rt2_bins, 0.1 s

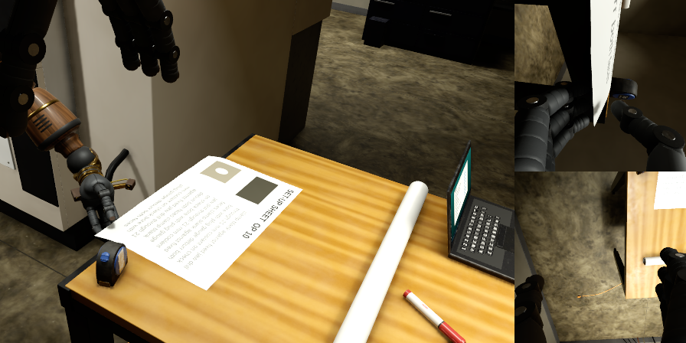R 679 41 516, 0 0 -100, 0 100 0, 126, tips 0 -75 145, 23 74 147, 0 74 147, -23 74 147. L 340 369 -8, 86 -50 -12, 10 -6 99, 23, tips 0 21 144, 23 -20 147, 0 -20 147, -23 -19 147. Camera 957 -216 672, -36 76 -54, 88 47 9

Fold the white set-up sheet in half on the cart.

0 128 128 128 128 128 128 0 128 128 128 128 128 128 128 128 128 128 128 128 130 127 128 128 128 128 224 128 127 128 128 130 128 128 129 128 128 131 128
